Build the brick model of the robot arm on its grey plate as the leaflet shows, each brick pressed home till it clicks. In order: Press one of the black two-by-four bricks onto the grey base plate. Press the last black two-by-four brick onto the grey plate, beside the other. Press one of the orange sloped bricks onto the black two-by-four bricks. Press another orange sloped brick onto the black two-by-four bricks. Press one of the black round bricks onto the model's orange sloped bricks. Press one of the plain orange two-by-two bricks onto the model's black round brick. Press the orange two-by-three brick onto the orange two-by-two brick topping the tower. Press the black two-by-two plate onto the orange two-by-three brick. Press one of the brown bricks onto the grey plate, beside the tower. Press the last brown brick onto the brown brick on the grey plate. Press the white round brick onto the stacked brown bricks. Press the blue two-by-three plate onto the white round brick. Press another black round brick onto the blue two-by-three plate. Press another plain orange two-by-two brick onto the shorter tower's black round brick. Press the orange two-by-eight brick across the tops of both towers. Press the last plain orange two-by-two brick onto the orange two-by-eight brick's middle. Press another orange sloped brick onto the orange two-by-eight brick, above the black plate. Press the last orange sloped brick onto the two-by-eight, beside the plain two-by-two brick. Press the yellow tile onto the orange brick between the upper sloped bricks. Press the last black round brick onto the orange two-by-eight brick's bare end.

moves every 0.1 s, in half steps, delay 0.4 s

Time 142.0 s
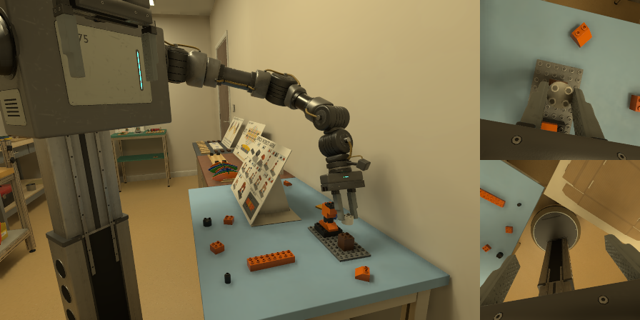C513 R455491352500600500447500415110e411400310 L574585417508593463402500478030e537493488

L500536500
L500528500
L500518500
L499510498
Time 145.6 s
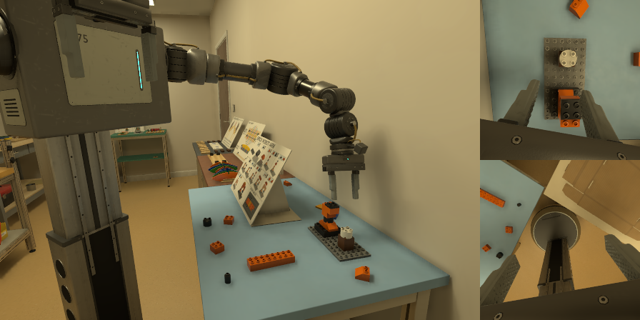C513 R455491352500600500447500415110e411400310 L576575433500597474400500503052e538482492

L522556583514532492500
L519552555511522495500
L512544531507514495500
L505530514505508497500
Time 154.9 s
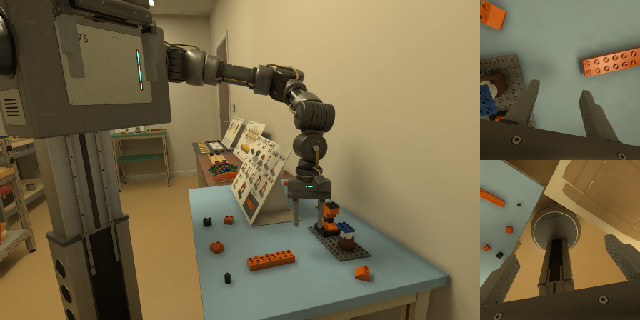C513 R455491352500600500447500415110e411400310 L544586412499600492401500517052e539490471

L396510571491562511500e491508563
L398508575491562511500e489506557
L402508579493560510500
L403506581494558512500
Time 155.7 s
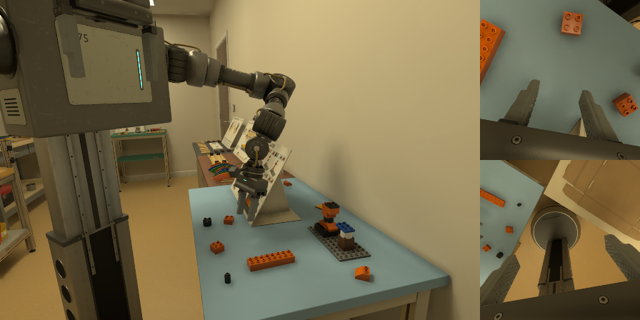C513 R455491352500600500447500415110e411400310 L501590435479597486446500584052e535494495

L414502569499538508500e489522508
L434502552499526506500e489522508
L455500534501516504500
L473500521502508503500
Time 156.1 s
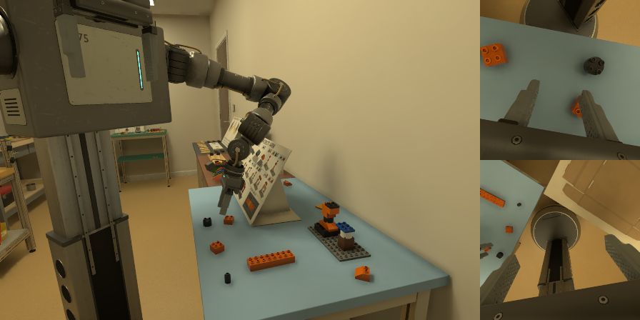C513 R455491352500600500447500415110e411400310 L479591453467594495485500599052e532498502

L486500512501506502500
hold
L498500501
hold
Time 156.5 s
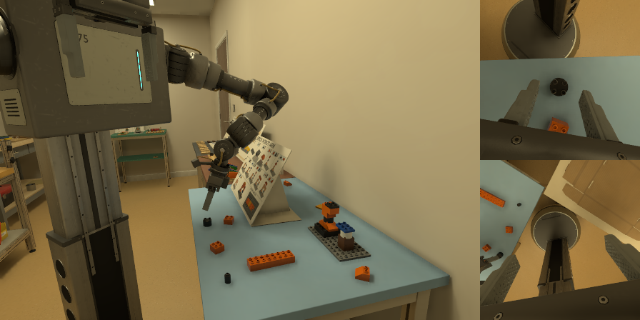C513 R455491352500600500447500415110e411400310 L466591462463593501502500600052e530502504

hold
L500524497500492500500
L502548496500484500500
L502562496500482500500
L503560498500486500500
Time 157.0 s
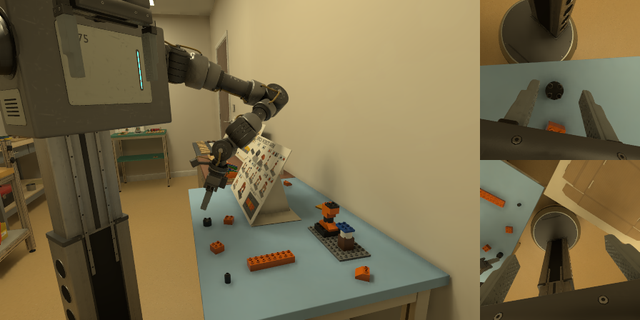C513 R455491352500600500447500415110e411400310 L465591463462593502504500600052e530502504

L503548498499492498500
L502530499499496498500
L499516498
L499510498
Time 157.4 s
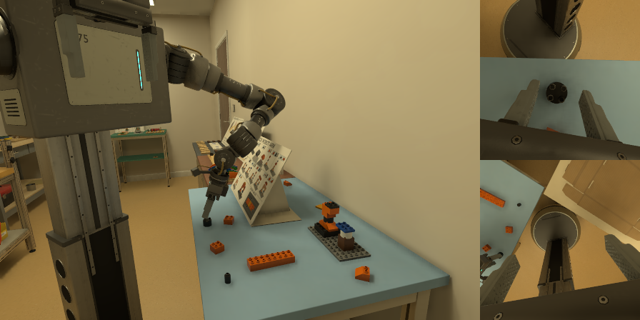C513 R455491352500600500447500415110e411400310 L466600462462593498495500600052e528506506

hold
hold
hold
L500500500500500500468
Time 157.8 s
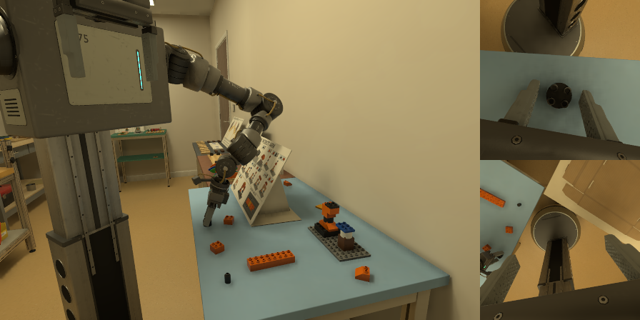C513 R455491352500600500447500415110e411400310 L466606462463593497492500600052e525510507

hold
hold
hold
hold
hold
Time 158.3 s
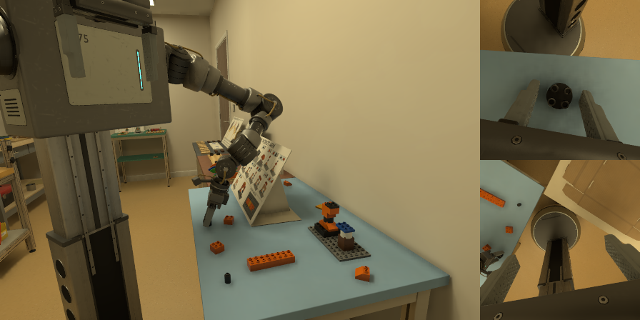C513 R455491352500600500447500415110e411400310 L466607462463593497492500600047e525511507

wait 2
L500478500
L505458497500498500500
L524446478500488500500e519460499
L546450455500478500500e525454490
L570456436500464500500
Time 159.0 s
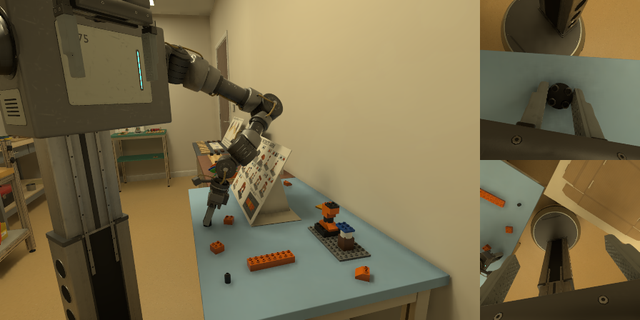C513 R455491352500600500447500415110e411400310 L466607462463593497492500600030e525511507

L583462424501454502500
L590466419501446502500
L591470418500442500500
L591474421499438498500
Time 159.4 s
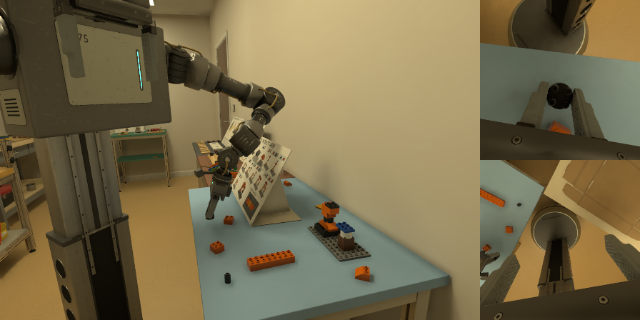C513 R455491352500600500447500415110e411400310 L470598458463593494484500599030e528504507

L595474420499434498500e510478490
L599478425500432500500e511480487
L606480428500432500500e510484483
L610484437500432500500e508488487
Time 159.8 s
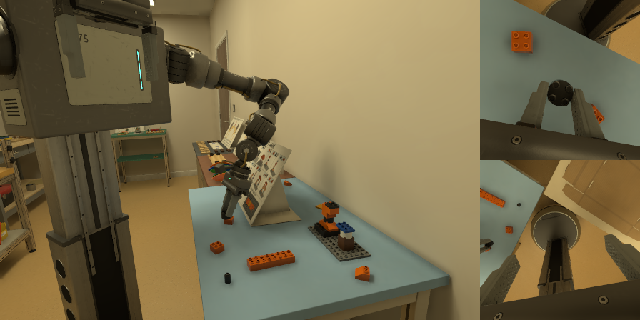C513 R455491352500600500447500415110e411400310 L488591442467593482451499587031e531497505

L614484443499432498500
L616486457499436498500
L622486468499438498500
L624486478500442500500
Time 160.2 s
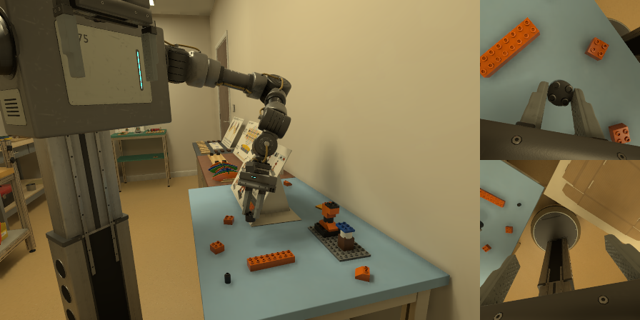C513 R455491352500600500447500415110e411400310 L508586427479593469417499556031e533493503

L624486485502448499500e508490480
L625486492500456497500e509484479
L623486496500466497500
L614488502499482498500
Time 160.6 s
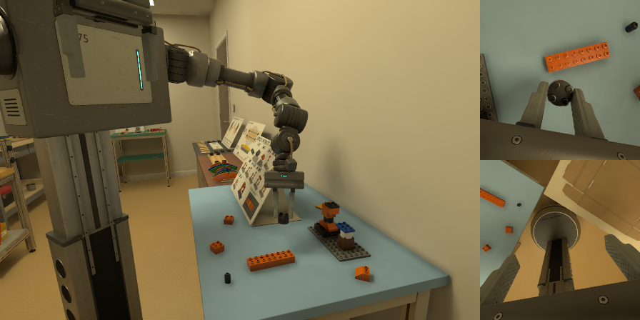C513 R455491352500600500447500415110e411400310 L528584419493593463402500519031e535492500

L600488503500494500500
L575492506
L547494504
L521498502
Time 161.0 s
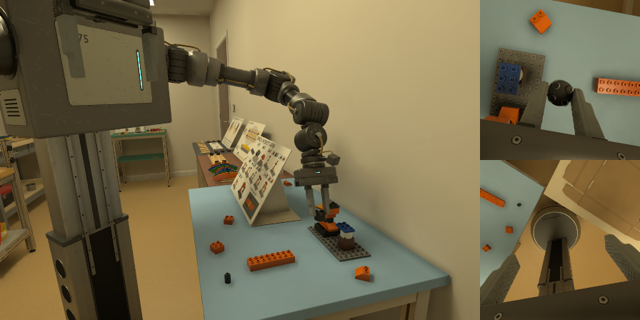C513 R455491352500600500447500415110e411400310 L554581416506593463401500484031e536490495

hold
hold
hold
hold
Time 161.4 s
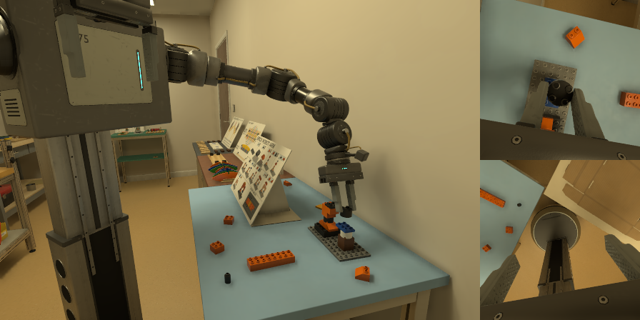C513 R455491352500600500447500415110e411400310 L573579417507593463402499479031e538489490

L498516501
L498530501500498500500
L497540500
L502536499
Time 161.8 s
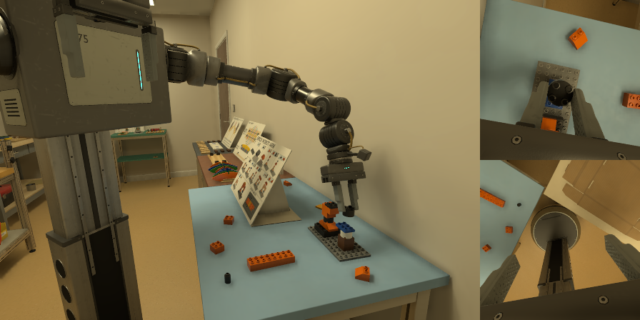C513 R455491352500600500447500415110e411400310 L574579417508593463402500479031e538488490

L500528500
L500518500
L499512498
L500508500
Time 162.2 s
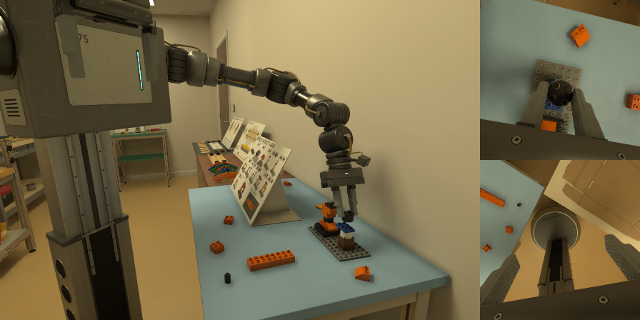C513 R455491352500600500447500415110e411400310 L574583417508593464402500478031e537491488

L500510500
L500514500
L500520500
L500524503
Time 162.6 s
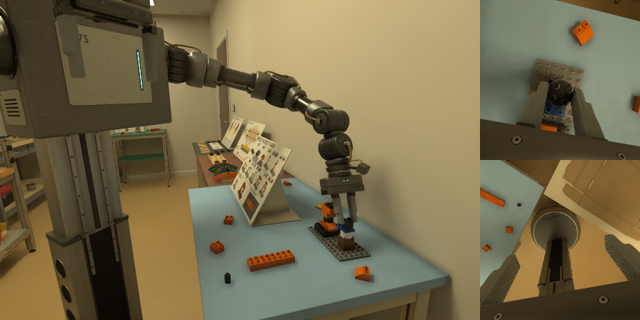C513 R455491352500600500447500415110e411400310 L574588417508593463402500478031e537494487

L500524503
hold
L500518503
L501514504
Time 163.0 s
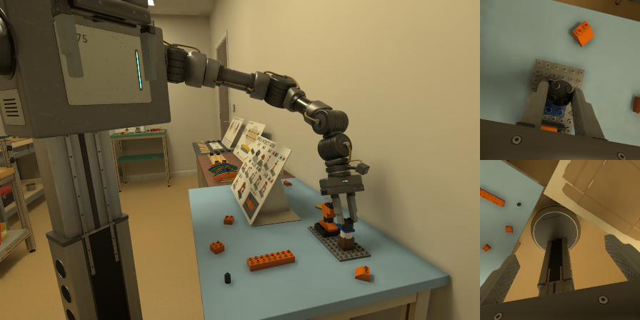C513 R455491352500600500447500415110e411400310 L574588417509592463402501478031e537495487

L501512504
L500510503
hold
hold
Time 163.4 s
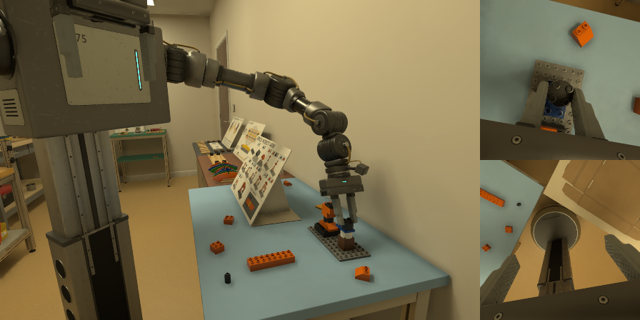C513 R454491352500600500447500415110e411400310 L574588416509592462402501478031e536495487

L500502503
L500496503
L502494503497494500500e501490509
L501492502493490497500e500494517
L498494504492488499500e494502526
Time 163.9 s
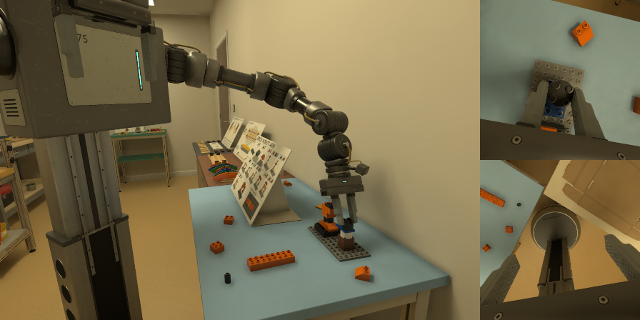C513 R455491352500600500447500415110e411400310 L574588416509592463402500478031e537495487

L498496504492488499500
hold
L501502502497496500500
hold
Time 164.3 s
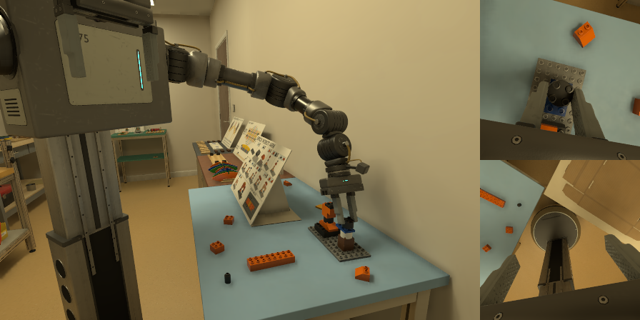C513 R456491352500600500447500415110e411400310 L574588417510592462403500475031e537493489

hold
hold
hold
L499500498
